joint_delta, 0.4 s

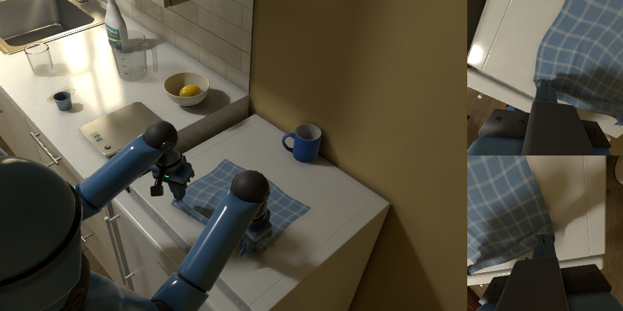R joints -11 16 104 2 -112 17, 526 -117 54, 11 6 -99, -8 -99 -7, 2. L joints -14 10 112 -4 -112 35, 494 122 55, 16 2 -99, 38 -92 5, 0. Torso joints 679. Camera 64 -546 922, 50 54 -68, 74 -67 2

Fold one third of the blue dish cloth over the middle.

R502563420493510630498 L539549444542515632499
